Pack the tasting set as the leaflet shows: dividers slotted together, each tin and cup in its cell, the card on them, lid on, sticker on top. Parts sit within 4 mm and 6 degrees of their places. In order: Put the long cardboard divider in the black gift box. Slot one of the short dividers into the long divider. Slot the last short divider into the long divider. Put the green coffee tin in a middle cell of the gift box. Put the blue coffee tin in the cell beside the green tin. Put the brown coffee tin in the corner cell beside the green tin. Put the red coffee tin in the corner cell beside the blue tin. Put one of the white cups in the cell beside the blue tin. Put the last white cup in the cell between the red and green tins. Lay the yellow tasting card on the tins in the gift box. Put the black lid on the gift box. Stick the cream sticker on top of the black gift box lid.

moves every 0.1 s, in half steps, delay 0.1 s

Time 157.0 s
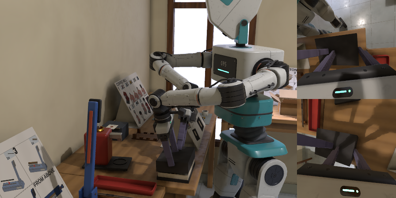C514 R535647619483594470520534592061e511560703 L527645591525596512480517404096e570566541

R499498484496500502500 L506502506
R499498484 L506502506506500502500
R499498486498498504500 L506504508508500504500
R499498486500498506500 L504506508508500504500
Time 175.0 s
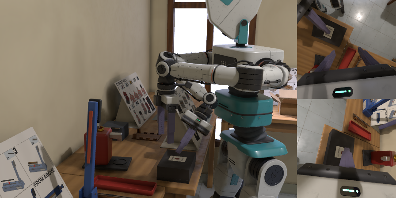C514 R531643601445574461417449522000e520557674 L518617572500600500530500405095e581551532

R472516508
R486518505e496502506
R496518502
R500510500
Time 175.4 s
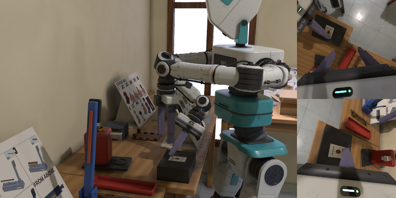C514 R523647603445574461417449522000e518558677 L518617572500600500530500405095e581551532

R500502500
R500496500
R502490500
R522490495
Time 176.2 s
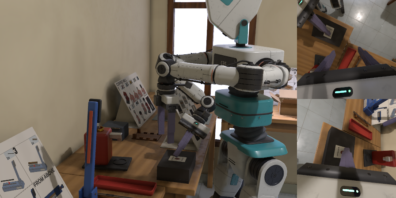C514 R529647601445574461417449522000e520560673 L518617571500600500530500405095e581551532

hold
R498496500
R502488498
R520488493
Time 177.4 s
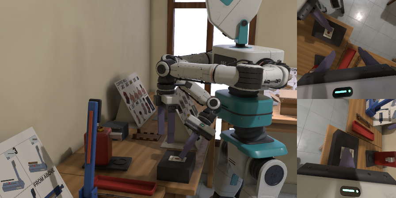C514 R534647599445574461417449522000e523560669 L518616572500600500530500405095e581550532

R516456495
R520458495
R518464495
R510478495
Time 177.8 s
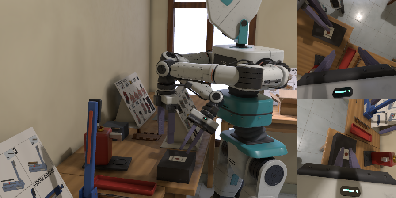C514 R537640598444574461417449523019e523556668 L518617572500600500530500405095e581550532

hold
hold
R498500500
hold
hold
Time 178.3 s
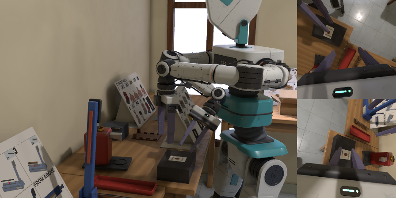C514 R539637598444574461417449523040e523555668 L518617572500600500530500405095e581550532

hold
R500480506506502494540
R499458516509504483500
R498442528516506471500
R496432538524508461500
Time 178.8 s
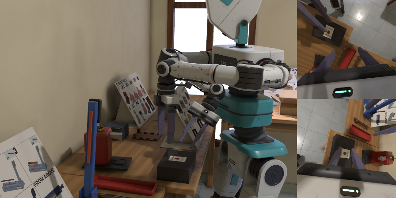C514 R539632599448578465414453522040e521552671 L518617571500600500530500405095e581550532

R498424542528510456500
R501422544527510454500
R500424542527510454500
R500430540526510458500
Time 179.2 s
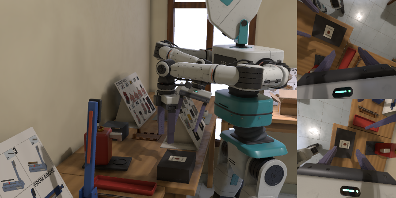C514 R538616608474595484405478522080e517544683 L518617572500600500530500405095e581550532

R502446530520506469500
R501464520513504479500
R501484510
R498496504
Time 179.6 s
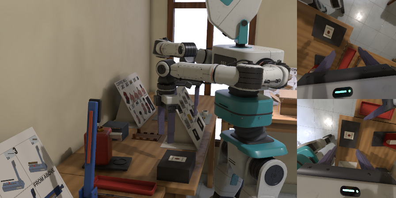C514 R538603615498600499403498525080e516542687 L518617572500600500530500405095e581550532

R500500502502500500500
R500500500
hold
hold
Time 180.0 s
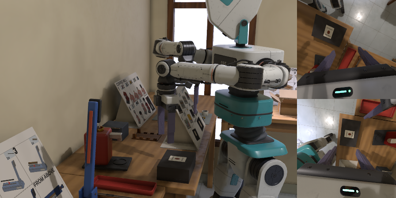C514 R538603616499600501403499525080e516542687 L518617572500600500530500405095e581550532

hold
hold
hold
hold
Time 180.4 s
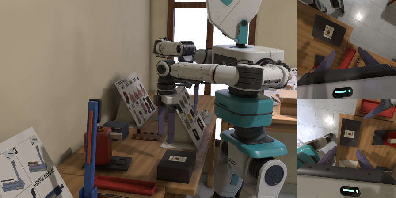C514 R538603616499600501403499525080e516542687 L518617572500600500530500405095e581550532

hold
hold
hold
hold
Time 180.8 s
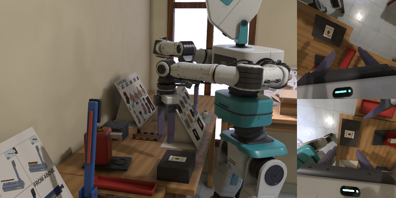C514 R538603615499600501403499525080e516542687 L518617572500600500530500405095e581550532

done
